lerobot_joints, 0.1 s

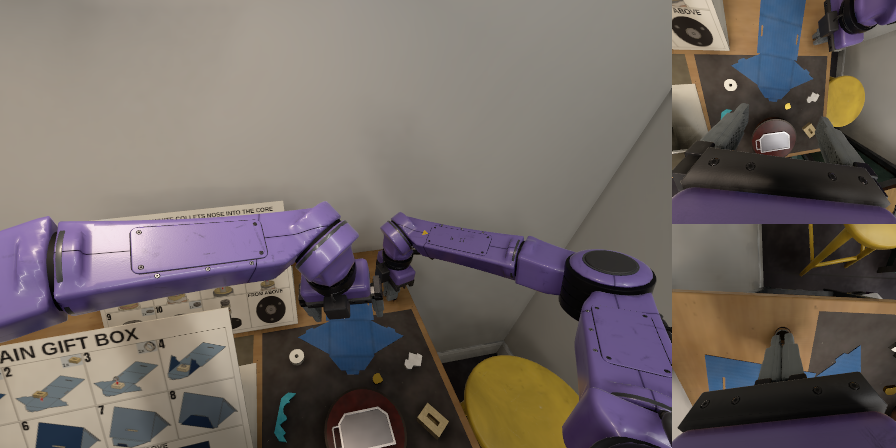R joints 82 58 81 87 60 88 92, 536 -341 20, 0 0 -100, -100 -4 0, 5. L joints 121 0 74 93 95 69 46, 403 -158 223, 13 -26 -96, -39 -90 19, 94. Torso joints 817. Base. Camera 126 -29 664, 72 -28 -64, -36 -93 0
{"right_j1.pos": 81.5, "right_j2.pos": 58.0, "right_j3.pos": 81.2, "right_j4.pos": 87.3, "right_j5.pos": 60.2, "right_j6.pos": 87.9, "right_j7.pos": 92.1, "right_grip.pos": 6, "left_j1.pos": 121.3, "left_j2.pos": -0.2, "left_j3.pos": 73.9, "left_j4.pos": 93.1, "left_j5.pos": 95.4, "left_j6.pos": 69.4, "left_j7.pos": 46.3, "left_grip.pos": 100, "t1.pos": 817.3, "forward.pos": 0.0, "left.pos": 0.0, "turn_left.pos": 0.0}

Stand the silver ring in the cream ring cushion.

{"right_j1.pos": 80.7, "right_j2.pos": 57.5, "right_j3.pos": 81.1, "right_j4.pos": 86.3, "right_j5.pos": 60.4, "right_j6.pos": 86.9, "right_j7.pos": 92.0, "right_grip.pos": 2, "left_j1.pos": 121.0, "left_j2.pos": -0.5, "left_j3.pos": 73.8, "left_j4.pos": 92.4, "left_j5.pos": 95.6, "left_j6.pos": 69.6, "left_j7.pos": 45.7, "left_grip.pos": 100, "t1.pos": 816.7, "forward.pos": 0.0, "left.pos": 0.0, "turn_left.pos": 0.0}
